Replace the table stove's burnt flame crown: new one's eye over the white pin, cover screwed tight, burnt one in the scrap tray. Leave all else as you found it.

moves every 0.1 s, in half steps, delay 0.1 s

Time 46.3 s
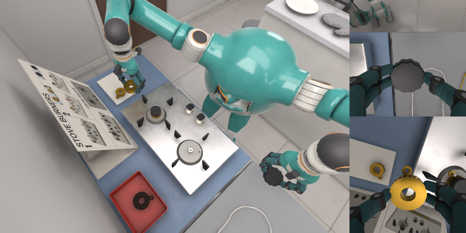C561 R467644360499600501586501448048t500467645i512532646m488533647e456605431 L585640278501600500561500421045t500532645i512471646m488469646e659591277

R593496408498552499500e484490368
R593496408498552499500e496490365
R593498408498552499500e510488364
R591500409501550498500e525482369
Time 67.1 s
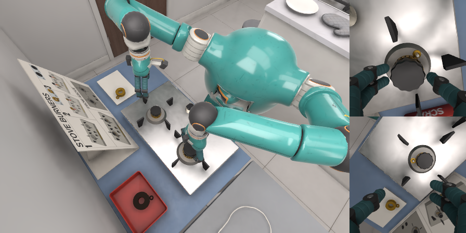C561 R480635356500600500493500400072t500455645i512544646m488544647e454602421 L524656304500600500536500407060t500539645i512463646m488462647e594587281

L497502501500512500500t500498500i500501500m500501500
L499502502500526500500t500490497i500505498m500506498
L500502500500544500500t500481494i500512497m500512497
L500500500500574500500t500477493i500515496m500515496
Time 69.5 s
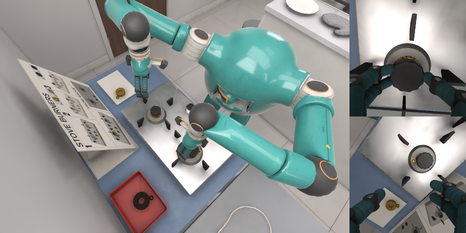C561 R480635356500600500493500400072t500455645i512543646m488544647e454602421 L524657304500600501580500560045t500533645i512471646m488469646e591611272

L502498496498608499500
L500498496500566500500
L499498497500524500500
hold
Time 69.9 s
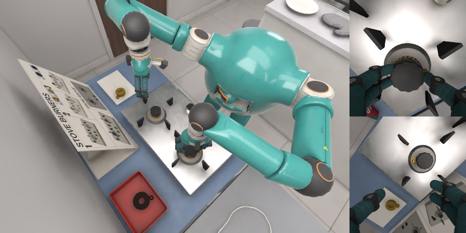C561 R480635356500600500493500400072t500455645i512543646m488544647e454602421 L524657304500600501600500502045t500533645i512471646m488469646e590613272

hold
L500498496500498500500t500482496i500512498m500514497
L500498496500496500500t500494499i500504499m500505499
Lt500501500i500499500m500499500
L499496497500492500500t500502500i500498500m500498500
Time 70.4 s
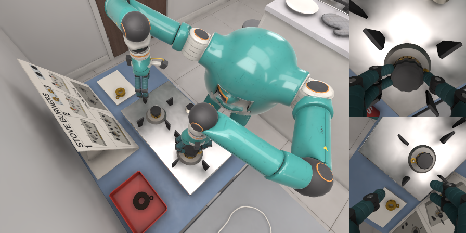C561 R480635356500600500493500400072t500455645i512544646m488544647e454602421 L524657304500600501600500502046t500533645i512470646m488469647e590613272

L499498497500470500500t500503500i500497500m500497500
L501498498498444499500t500503500i500496500m500496500
L500500500498416499500t500508500i500489500m500491500e503480503
L500500500500396500500t500506500i500489500
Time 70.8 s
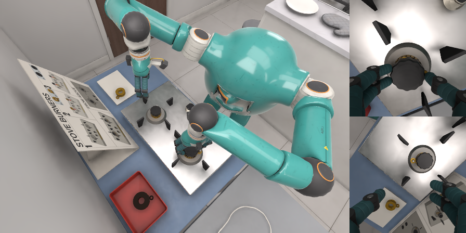C561 R480635356500600500493500400072t500455645i512544646m488544647e454602421 L524657304500600500597500524053t500537645i512466646m488466647e590613272

L500500500500388500500i500493500
L500498500500386500500i500498500
L502500501500386500500
L502502501500386500500
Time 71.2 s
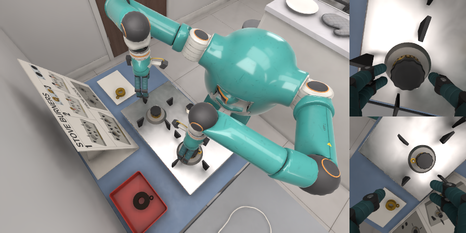C561 R480635356500600500493500400072t500455645i512543646m488544647e454602421 L524656304500600500548500588067t500542645i512458646m488459647e591609273

L500500500500386500500e505482502
L500500500500384500500
L500500500499384502500
L502500501500386500500e507476505
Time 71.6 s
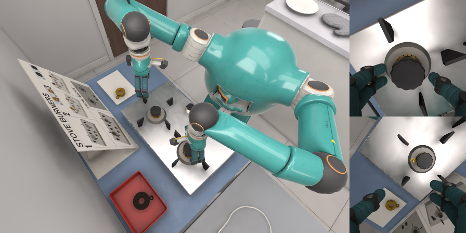C561 R480635356500600500493500400072t500455645i512543646m488544647e454602421 L524656304500600500464500593067t500542645i512458646m488459647e592605273

L500498500500386500500
L498500499500386500500
L500502500500386500500
L500500500500386500500
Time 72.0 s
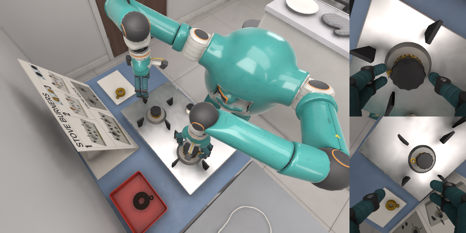C561 R480635356500600500493500400072t500455645i512543646m488544647e454602421 L524657304500600500405500532067t500542645i512458646m488459647e593601274

L500498500500386500500e505474509
L500498500500386500500
L500500500500386500500
L500502500500386500500
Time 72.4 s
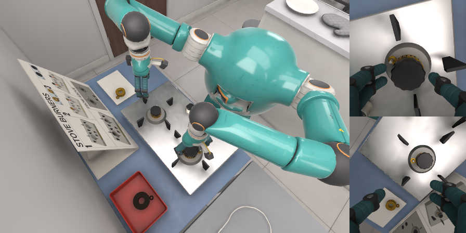C561 R480635356500600500493500400072t500455645i512543646m488544647e454602421 L524656304500600500414500448067t500542645i512458646m488459647e593596276

L498498499500386500500e502472514
L500500500500386500500
L500498500500386500500
L500500500500394500500
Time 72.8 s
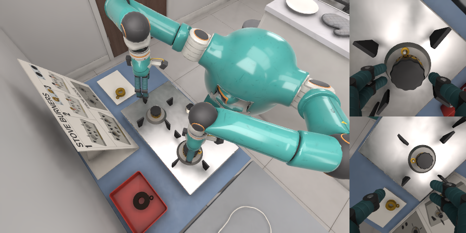C561 R480635356500600500493500400072t500455645i512543646m488544647e454602421 L524657304500600500484500401067t500542645i512458646m488459647e594590279

L500500500500434500500
L500500500500476500500
hold
hold
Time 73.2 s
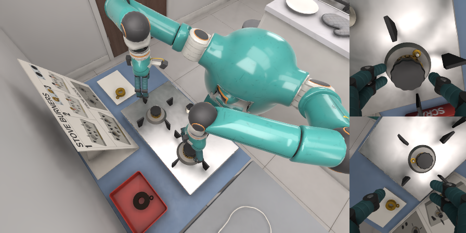C561 R480635356500600500493500400072t500455645i512544646m488544647e454602421 L524656304500600500535500406067t500542645i512458646m488459647e594587280

L500502500500504500500t500496500i500504500m500504500
L500502500500506500500t500488500i500512500m500512500
L502502501500506500500t500488500i500512500m500512500
L502502501500510500500t500489500i500512500m500512500
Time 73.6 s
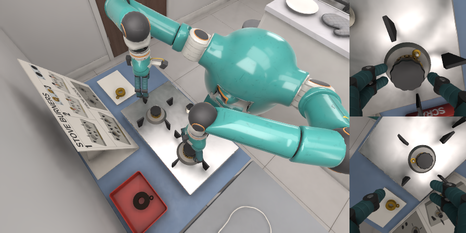C561 R480635356500600500493500400072t500455645i512543646m488544647e454602421 L524657304500600500534500406063t500541645i512460647m488460647e594588280

L500502500500524500500t500496499i500502499m500503499
L500502500500544500500t500487497i500508498m500509498
L500502500500574500500t500479493i500514496m500515496e499512493
L500502500500602500500t500477493i500516496m500517496
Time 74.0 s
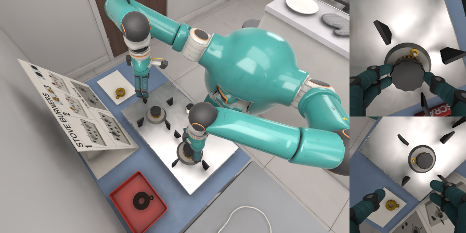C561 R480635356500600500493500400072t500455645i512543646m488544647e454602421 L524657304500600500514500401048t500533645i512468646m488468647e594589279

L499500502500614500500t500476493i500518496m500519496
L499500502500616500500
L499500502500616500500
L499500502500616500500e497520492
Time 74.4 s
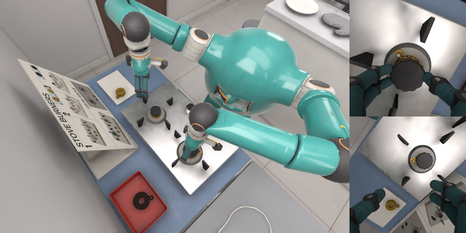C561 R480635356500600500493500400072t500455645i512543646m488544647e454602421 L524657304500600500438500422046t500532645i512468646m488468646e593594277

L500500500500616500500
L502500501500616500500
L501500503500614500500
L501500503500616500500e496520494
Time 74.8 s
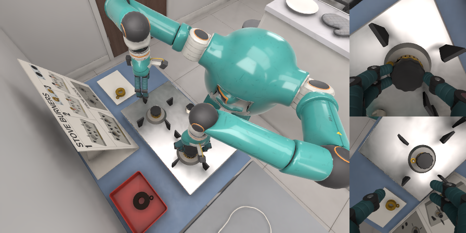C561 R480635356500600500493500400072t500455645i512543646m488544647e454602421 L524657304500600500400500498046t500532645i512469646m488469647e593599275

L502500501500616500500
L502500501500616500500
L502500501500616500500e497514497
L502500501500616500500
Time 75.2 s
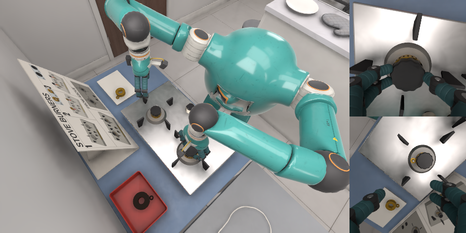C561 R480635356500600500493500400072t500455645i512544646m488544647e454602421 L524657304500600500435500576046t500532645i512469646m488469647e592604273

L502500501500616500500
L503500499500616500500
L503500499500616500500
L503500499500614500500
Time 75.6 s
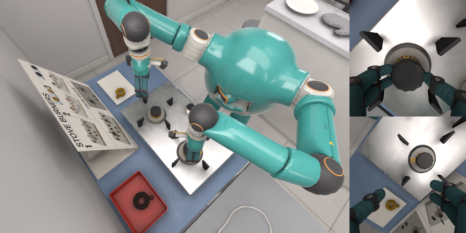C561 R480635356500600500493500400072t500455645i512544646m488544647e454602421 L524657304500600500517500599046t500532645i512469646m488469647e591608272

L503500499500602500500e498506499
L503500499500588500500
L501500498500574500500
L502500496498562499500
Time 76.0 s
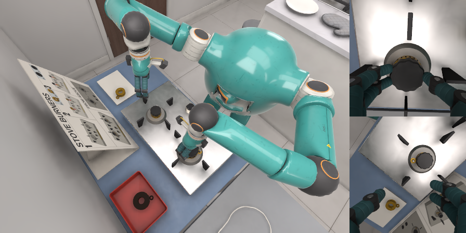C561 R480635356500600500493500400072t500455645i512543646m488544647e454602421 L524657304500600501581500559045t500531645i512469646m488469647e591611272

L502500496498550499500
L500498496500538500500
L501498494500520500500
Li500514497m500519495
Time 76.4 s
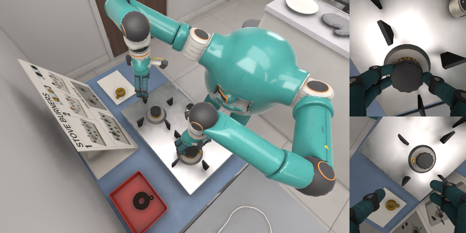C561 R480635356500600500493500400072t500455645i512543646m488544647e454602421 L524657305500600501597500525045t500531645i512471646m488469647e590612272

L501500494498504499500
hold
Lt500483495i500511497m500514496
L499498493500500500500t500494499i500504499m500505499
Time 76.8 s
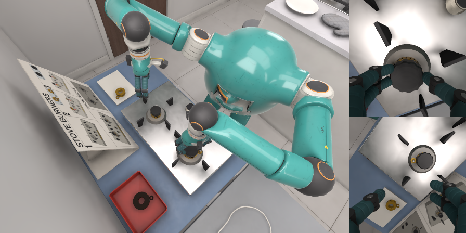C561 R480635356500600500493500400072t500455645i512543646m488544647e454602421 L524657305500600501597500522045t500531645i512471646m488468647e590612272

L501498494500498500500t500501500i500499500m500499500
Lt500502500i500498500m500498500
L500498496498498499500t500502500i500497500m500497500
L500494496t500503500i500496500m500496500
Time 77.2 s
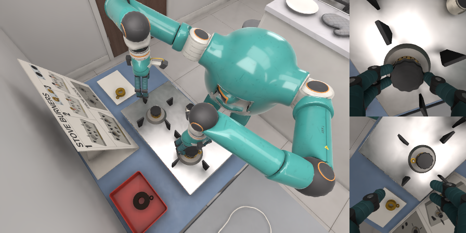C561 R480635356500600500493500400072t500455645i512543646m488544647e454602421 L524657304500600501597500523049t500534645i512469646m488467647e590612272

L501486498t500511500i500488500m500490500
L499462502t500512500
L499440502t500508500i500492500e503452512
L514422502500492500500t500502500i500497500e519432513
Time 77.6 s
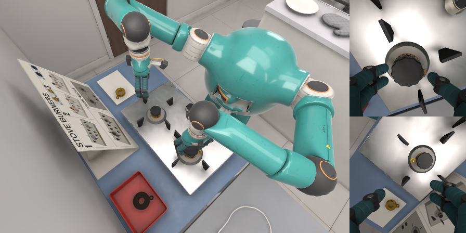C561 R480635356500600500493500400072t500455645i512543646m488544647e454602421 L524653304500600500597500524067t500543646i512459646m488459647e590610273

L538416499500478500500t500499500e542424508
L576430496500460500500e577430495
L608454498500444500500e603450484
L614474500500440500500e607472481
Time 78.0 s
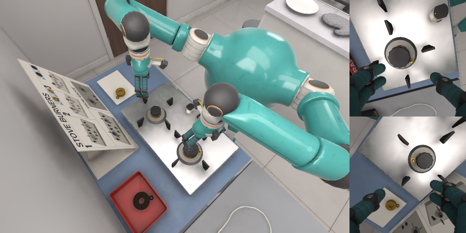C561 R480635356500600500493500400072t500455645i512543646m488544647e454602421 L533636304500600500592500540072t500545646i512457646m488457647e599595274

L600490501501444498500e593486487
L562498503501462498500e560492494
L527502503501482498500
L508502501501494498500
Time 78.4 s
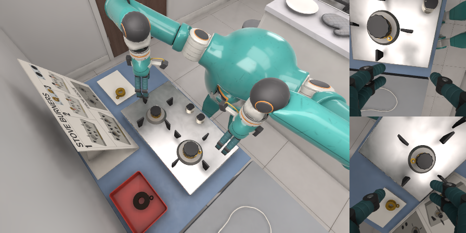C561 R481635356500600500493500400072t500455645i512543646m488544647e454602421 L553633304499600500570501572071t500545646i512457646m488457647e619590271

hold
hold
hold
hold
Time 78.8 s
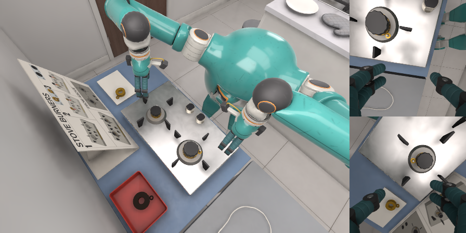C561 R480635356500600500493500400072t500455645i512543646m488544647e454602421 L554633304500600500568500574071t500545646i512457646m488457647e620590271

hold
hold
hold
hold
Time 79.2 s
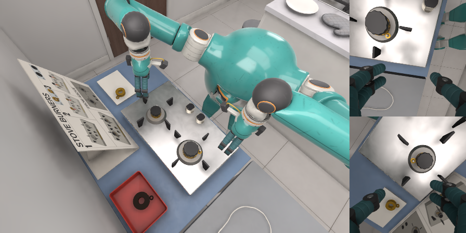C561 R480635356500600500493500400072t500455645i512543646m488544647e454602421 L554633304500600500568500574071t500545646i512457646m488457647e620590271

hold
hold
hold
hold
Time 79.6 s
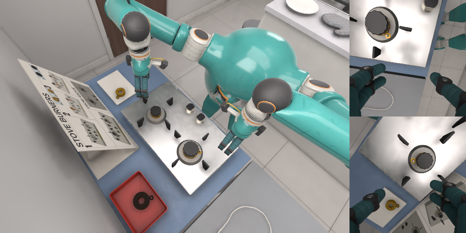C561 R480635356500600500493500400072t500455645i512544646m488544647e454602421 L554633304500600500568500574071t500545646i512457646m488457647e620590271

done
